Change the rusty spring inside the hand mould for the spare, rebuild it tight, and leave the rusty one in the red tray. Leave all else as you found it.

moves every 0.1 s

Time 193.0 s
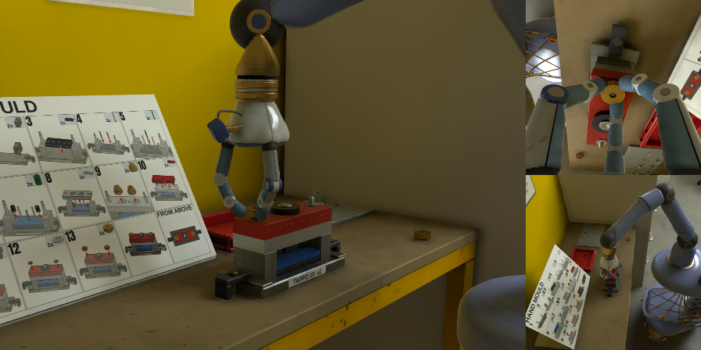C510 R502548448500600500453500588024t500480646i518506646m485514646e579458450

R501498500t500498500i501501500m499500500
R500498500t500498500m498500500
R500498500t500498499i500501499
R501494500t500492500i507506499m492502499
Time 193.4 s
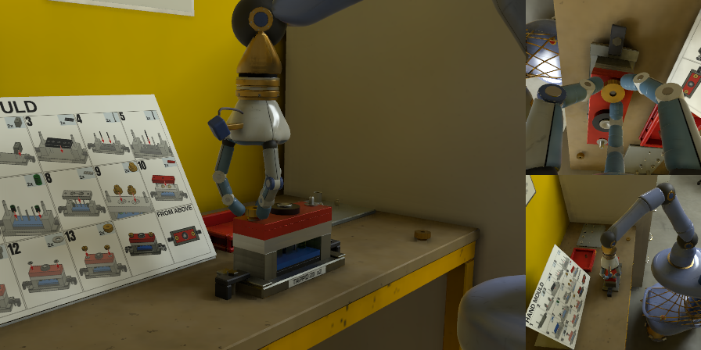C510 R502547448499600500454500589029t500477646i520507646m482515647e579458450

R501487500t500492501i509509500m491502500
R504484503500498500500t500493501i507508500m492501500
R510485509500494500500
R520489516500488499500i500501500
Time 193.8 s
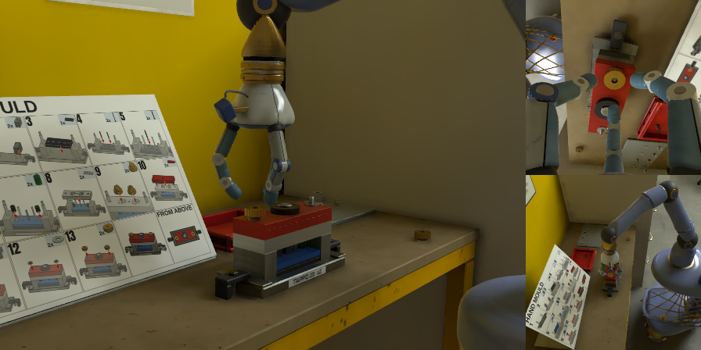C510 R504541450499600500450500587047t500469647i528516646m473516646e583455449

R530494524501481499500
R540498532501476499500
R547500537500472499500
R550500541500469499500
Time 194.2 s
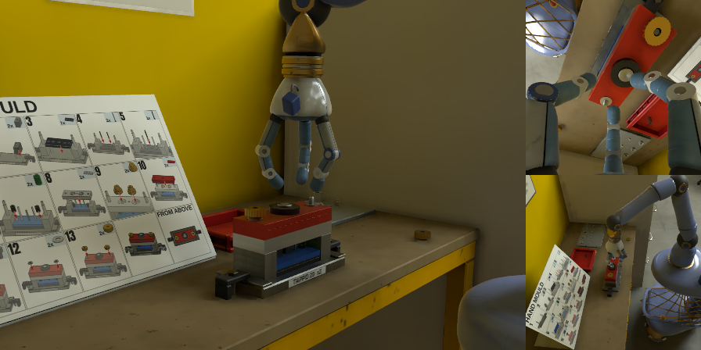C510 R521540463499600500423499564047t500469647i527515646m473516646e596450446

R551500541501469499500
R552500541501469499500
R551500541501468499500
R551500541501468498500
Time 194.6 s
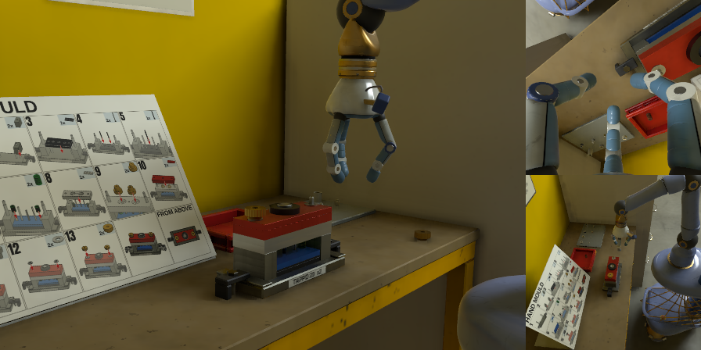C510 R543540481498600500402498521047t500469647i527515646m473516646e607447439

R552500541501469498500
R552502542501469498500
R552506541500469498500
R548515539500471499500
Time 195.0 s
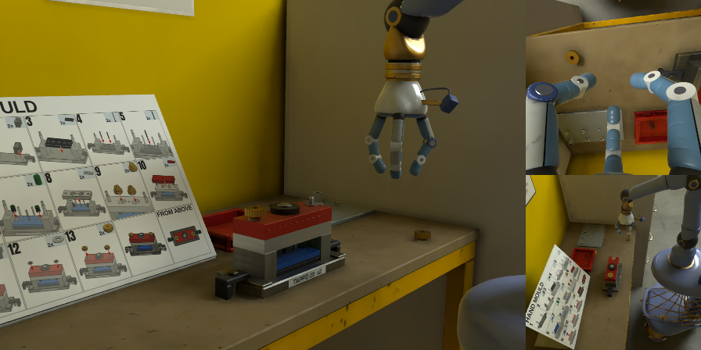C510 R565541499499600499404499473047t500469647i527515646m473516646e611446439

R541529534501475499500
R531539525501481499500e508506530
R518543515501488499500e508508532
R509539508501495499500
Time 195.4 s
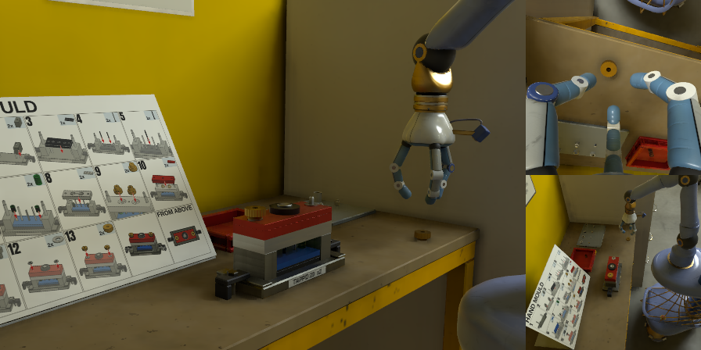C510 R579557510499600499416499446047t500469647i527515646m473516646e614449451

R503530503501498500500
R500519500
hold
hold
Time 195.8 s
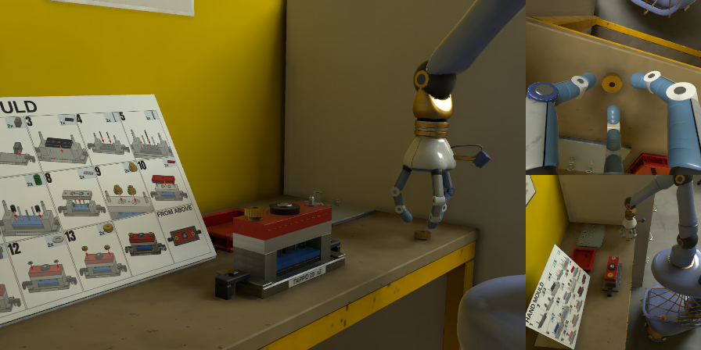C510 R580566511499600500417499445047t500469647i527515646m473516646e615451457

hold
hold
R498503502501500499500t500503500i497499500m503498500
R497507503t500504499i496498499m504497499
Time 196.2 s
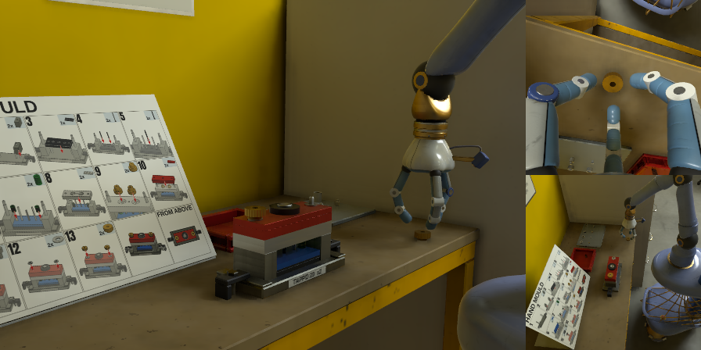C510 R580566511500600501417501445044t500470647i526515646m474515646e614451458

R498512503t500502500i499500500m501499500
R499515502t500502500i499499500m502499500
R499513501t500506498i494496498m506496498
R500509500t500501500i499500500m501500500
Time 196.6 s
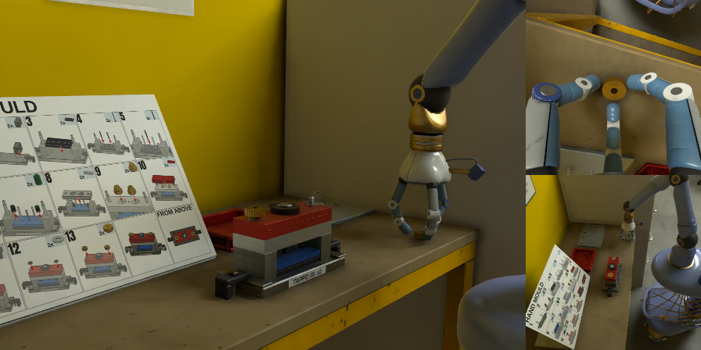C510 R579572512500600500417501445035t500475645i522513645m478513645e614453463

R501505500t500499501i501501501
Rt500497501
R500500499m498501501
hold
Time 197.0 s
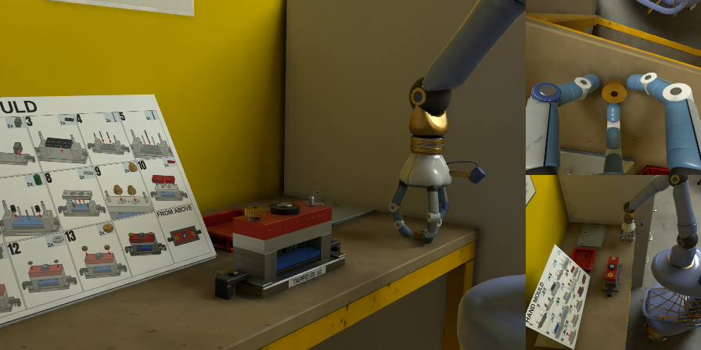C510 R579573512500600501417501445040t500472646i524514646m476514646e613454463

Rt500503500i498499500m501499500
Rt500505500i496498500m504497500
hold
Rt500505500i496498500m504498500
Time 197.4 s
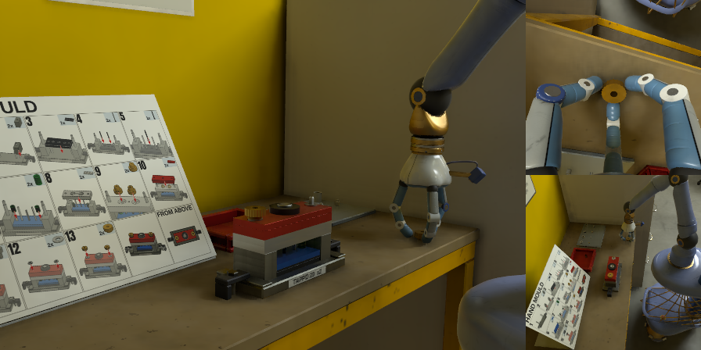C510 R579573512500600501417501445032t500477646i521512646m479512646e613454463

Rt500505500i496498500m504498500
Rt500505500i496498500m504498500
Rt500499500i501500500m504498500
Rt500502499i499499499m501499499
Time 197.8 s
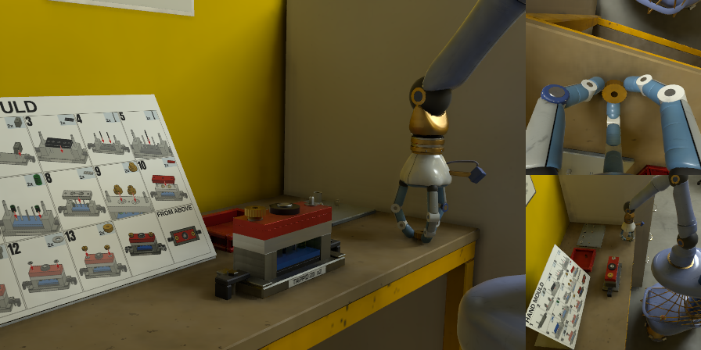C510 R579573512500600501417501445028t500479647i520512647m482511647e613454463

Rt500506497i493495497m506496497
R500500500t500511496i488493495m510494495
Rt500509497i489494496m509495496
Ri490494496
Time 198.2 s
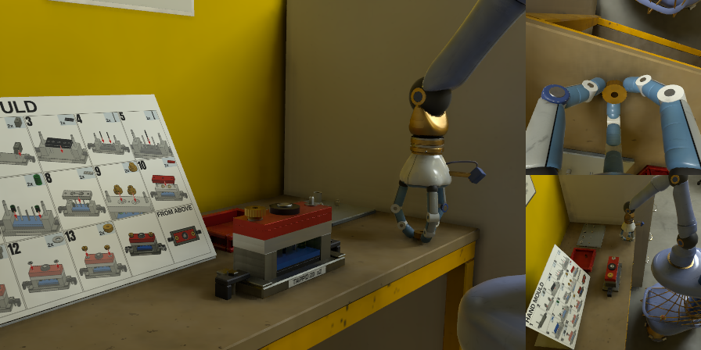C510 R579573512500600501417501445025t500481646i519511646m483510646e613454463

hold
R500498500m509494496
R500492500i490493495
R500483500t500508496i489493495
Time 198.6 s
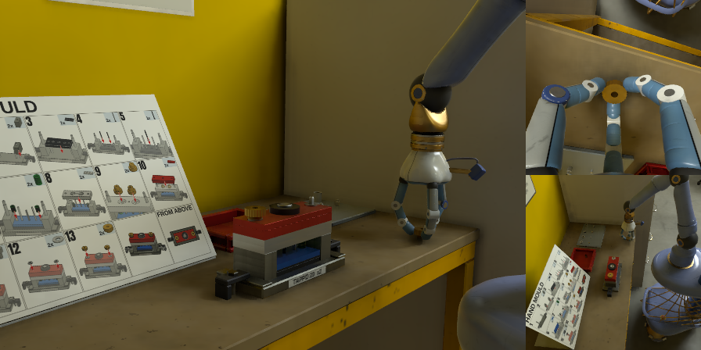C510 R579571512500600501417501445025t500480647i519511646m483510646e614453462

R498471499500498500500
R495461496500495500500
R487453491500488499500t500510496i488493494m510493494
R477450484499479499500i487492494m512492494
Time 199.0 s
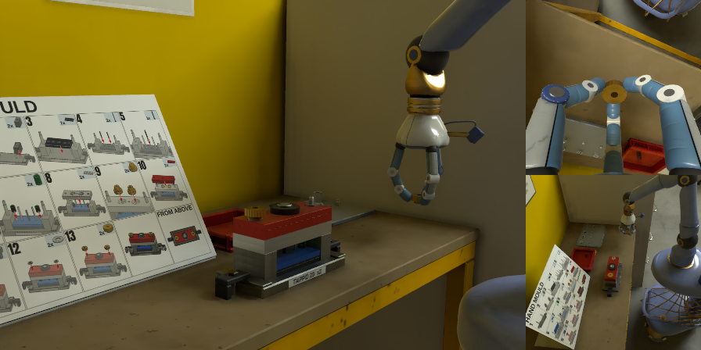C510 R575552509501600501425501434025t500481646i519511646m483510646e613449451

R466458476499468500500t500511495i486492493
R457470470499460500500
R451483467499454499500
R448493464499451499500
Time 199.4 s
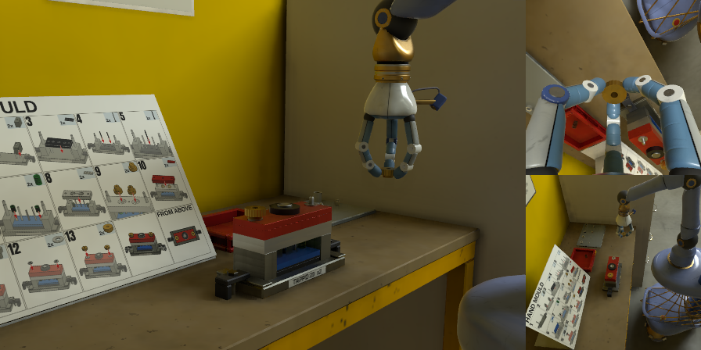C510 R556541495501600501478501402024t500481646i518511646m483510646e610447442

R447498463499450500500
R447500463499450500500
R450500466499453500500
R454500469499457501500e485510525
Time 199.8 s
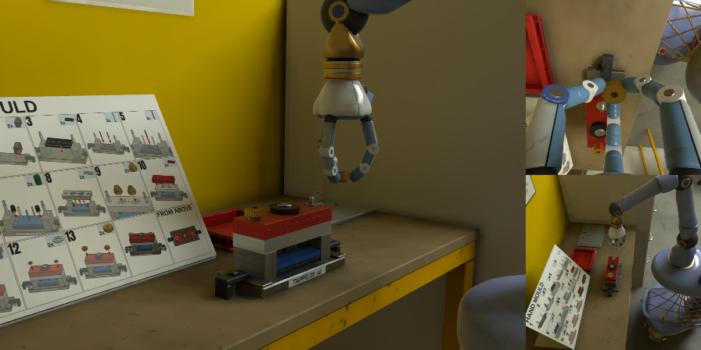C510 R534541480501600500549500413024t500481646i518511646m483510646e605449450

R463500474500465501500e486510522
R473501481500474501500
R484505489500485501500
R493509496500493501500
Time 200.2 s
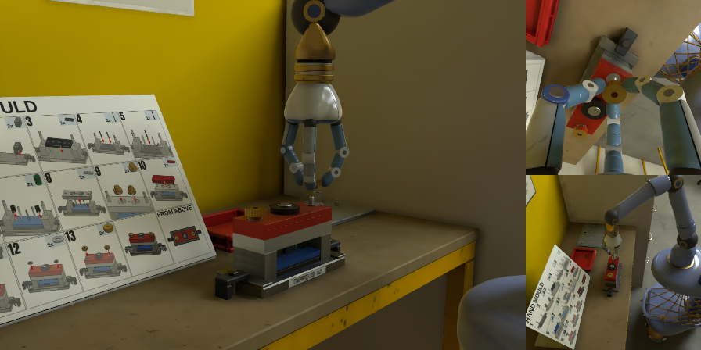C510 R523542473501600501575500434024t500481646i518511646m483510646e599453457

R498506499
hold
hold
R500500500
hold
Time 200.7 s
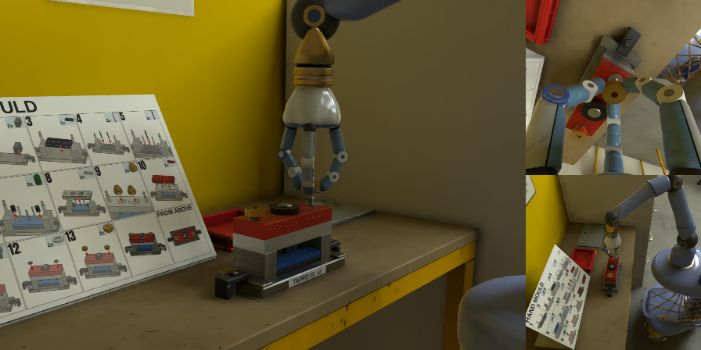C510 R523543473500600501576500435024t500481646i518511646m483510646e599453458

R500501501499500500500
R501503501
R501506501
R500507500
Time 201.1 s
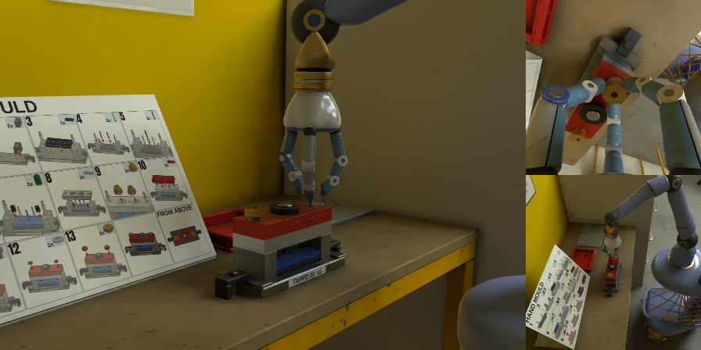C510 R523545473500600500576500435024t500481646i518511646m483510646e599454459

R500506500
R500505500
hold
hold
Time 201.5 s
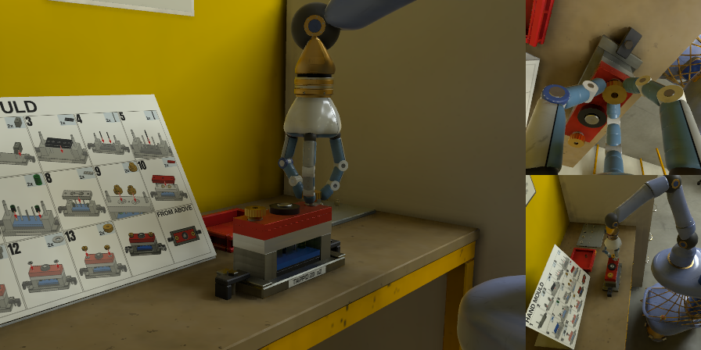C510 R523547473500600500576500435024t500481646i518511646m483510646e598454460

R500500501500512500500
R500500501500525500500
R501500500500539500500t500510496i487491493m513491493
R501500500500551500500
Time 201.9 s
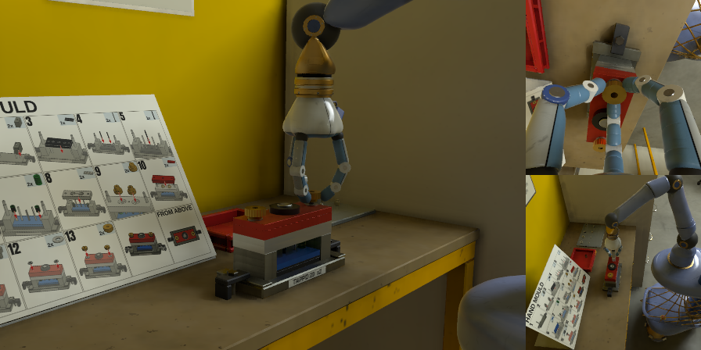C510 R524547473500600500539500408024t500481646i518510646m483510646e597453457

R501500500500555500500
R501500500499556500500
R501500500499557500500
R500500500500556500500i486494494
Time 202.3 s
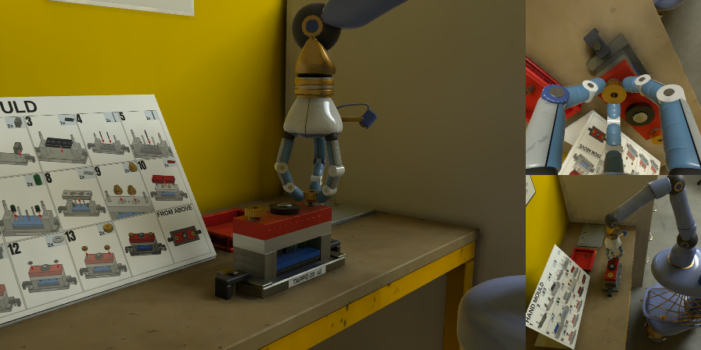C510 R524547473500600499456500410024t500481646i518510646m483510646e596452452

R500500500500556500500
R500500500500556500500
R500500500500556500500
R500500500500556501500
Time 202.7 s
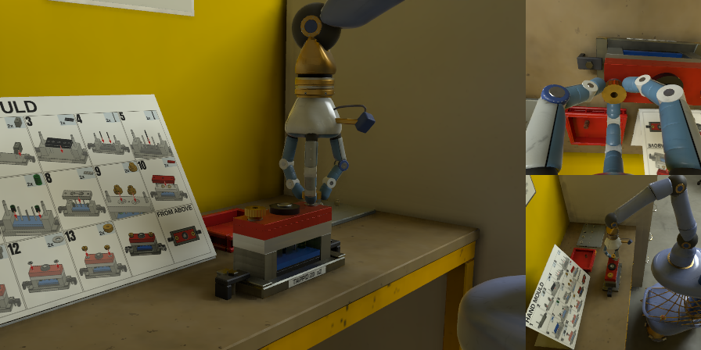C510 R524547473500600500403500474024t500481646i518510646m483510646e594451449

R500500500499556501500
R500500500499557500500
R499500500500556500500
R499500500500556500500
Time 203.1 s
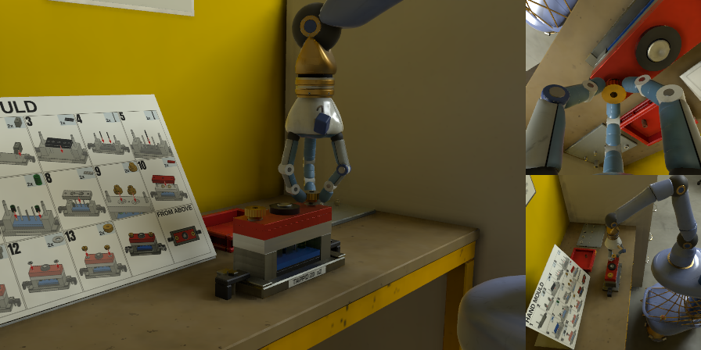C510 R524547473500600500418500557024t500480646i518510646m483510646e593451446

R499500500499556501500
R499500500500556501500
R499500500500556500500
R499500500500556500500
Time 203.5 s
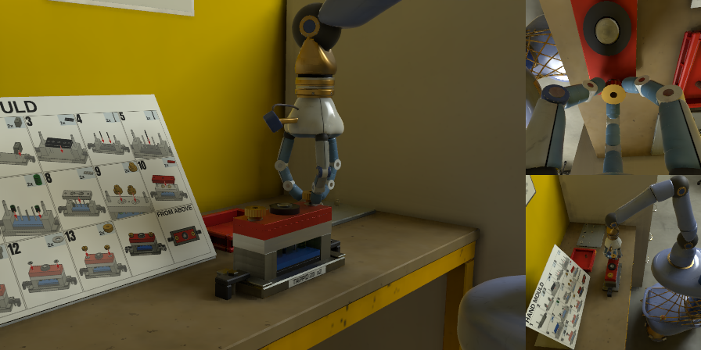C510 R524547473501600499489501599024t500480646i518510646m483509646e592451444

R500500501500556500500
R500500501500556501500
R499500501500556501500
R500500501500556500500
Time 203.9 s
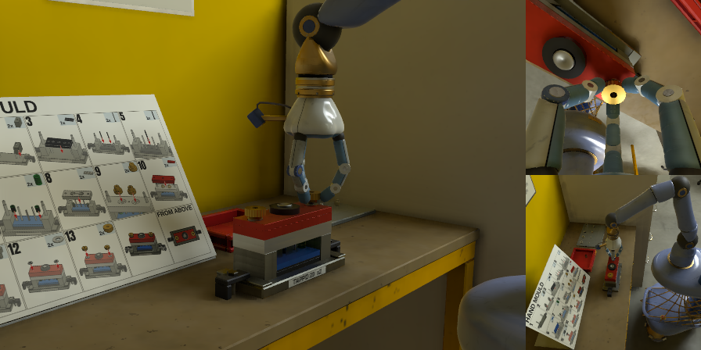C510 R524547473500600500568500573024t500480646i517510646m483509646e591451442

R500500501500556500500
R500500501500556500500
R500500501500556500500
R500500501500552500500
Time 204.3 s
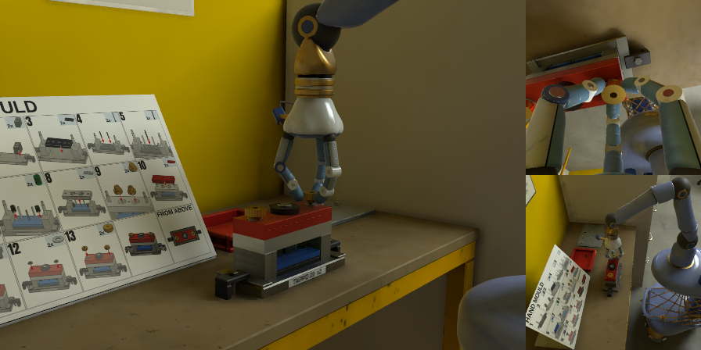C510 R524547473500600500600500497024t500480646i517510646m483510646e590451440

R500500501500532500500
R500500501500511500500
hold
R500500500500500500500
hold
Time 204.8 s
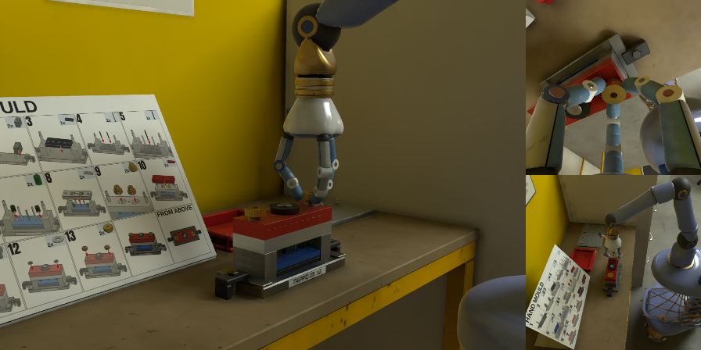C510 R524547473500600499597500478024t500481646i517511646m483510646e590451439

hold
R501499501500496500500t500507497i492495496m508494496
R501499501500490500500t500502499i497498499m503498499
R500499500500472500500t500499500i501500500m500501500
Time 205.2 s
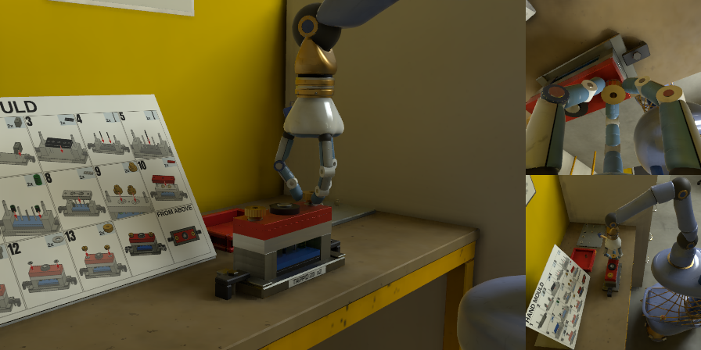C510 R524547473500600499600500490026t500479647i517511646m481509647e590451440

R500499500501452500500t500499500i502500500m500501500
R500500501501444500500t500499500i502500500m499502500
R501500500500443500500t500498500i502501500
R501500500500442500500t500497500i502502500m498502500e504500508
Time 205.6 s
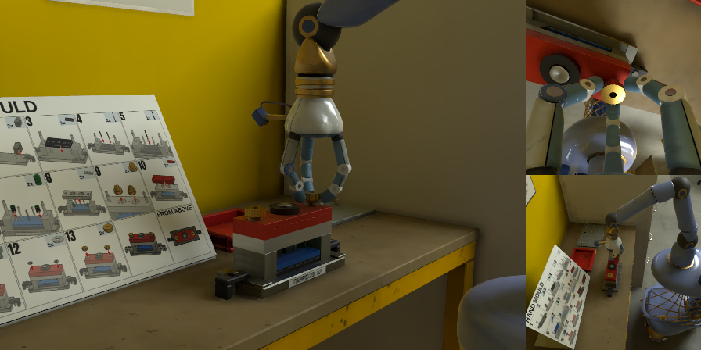C510 R524547473500600500573500568030t500477647i520512646m480511647e591451441

R500499500500443500500i501501500
R500500501500442500500i501500500m499501500
R500500500501442500500t500499500i501500500m499501500
R500500500501442500500
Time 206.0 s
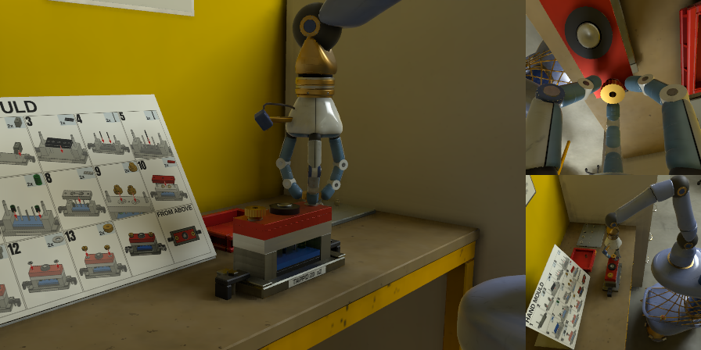C510 R524547473500600500494500600034t500475647i521513646m478512647e592451444

R500500500500442500500i501500500
R500500500500442499500i501500500
R500499500500443499500
R500500500500443500500
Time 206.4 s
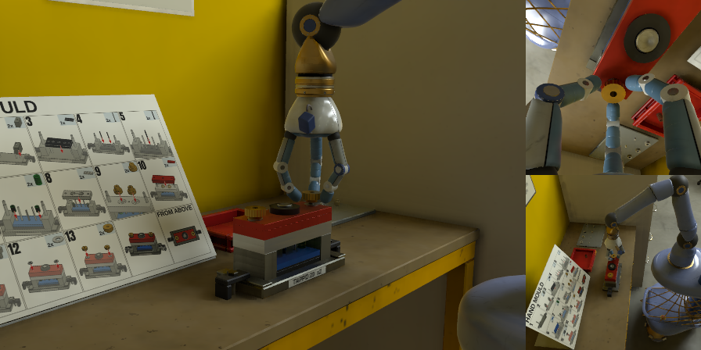C510 R524547473500600500419501559035t500475647i522513647m478513647e593451446

R500500500500443500500
R500500500500442500500
R500500500500442500500
R500500500501442500500
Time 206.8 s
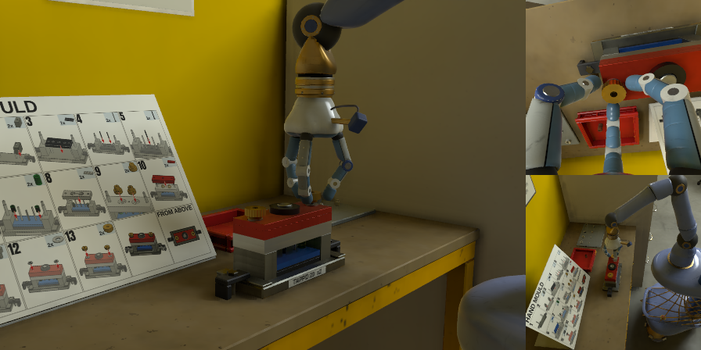C510 R524547473500600499404500473035t500475647i522513647m478513647e594451448

R500500500501443500500
R500500500500443500500
R500500500500443500500e504502511
R500500500501443500500
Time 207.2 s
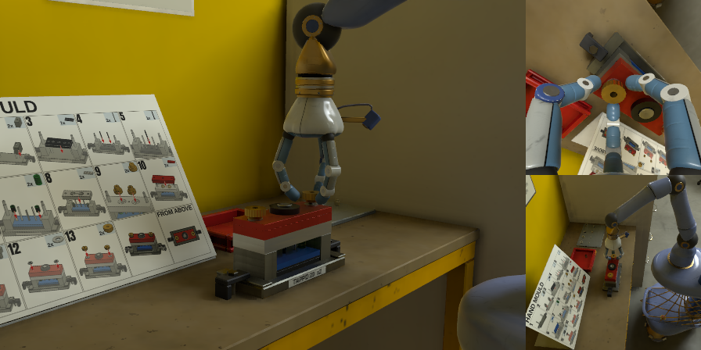C510 R524547473500600499459499409035t500475647i522513647m478513647e596452451

R500500500501443500500
R500499500500443500500
R500499500500442499500
R500500500501443500500
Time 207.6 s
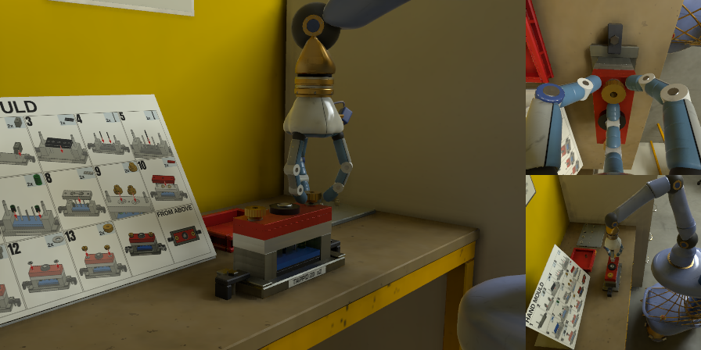C510 R524547473501600500544499410035t500475647i522513647m478513647e597453456

R500500500501447500500
R501500500500467500500
R500500500500489500500
hold
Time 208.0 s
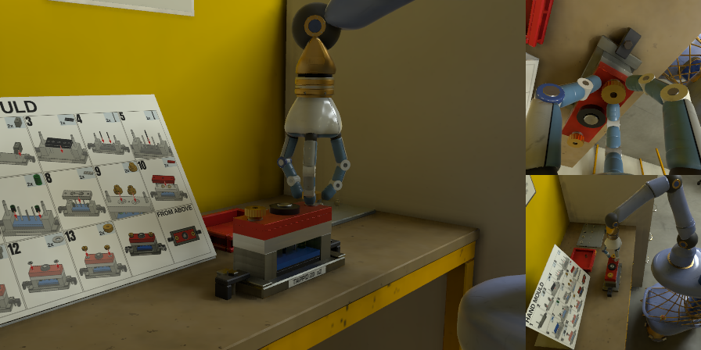C510 R524547473500600500576500435035t500475647i522513647m478513647e598454458

R500500500
Rt500504500i498499500m503498500
R500500500500502500500t500506500i496498500m505497500
R500500500500504500500t500506500
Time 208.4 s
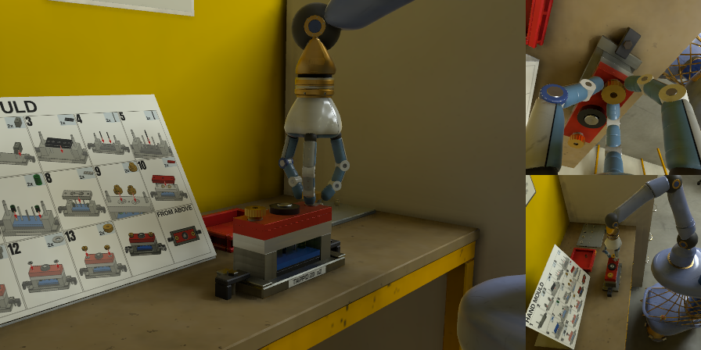C510 R524547473500600500575500434029t500479647i520512647m480511647e598454458

R500499500500507500500t500506500i496498500m505497500
R500499500500510500500t500500499i496497500m501500499
R500500500499519500500t500505498i495497498m506496497
R501500500499529500500t500509496i490495495m510493495
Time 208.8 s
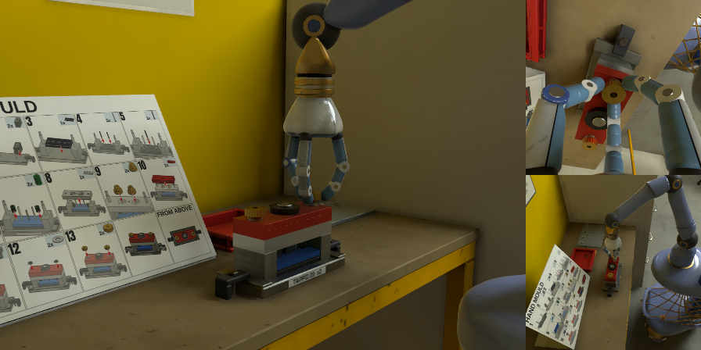C510 R524547473500600499557499418026t500480647i519509647m482511647e598453457

R500500500500541500500t500510496i489496495m511492495
R500500500500550500500t500510495i488496494m512491493
R500499500500553500500t500511495i486495493m513491493
R500499500500554500500t500511495i485495493m513490493
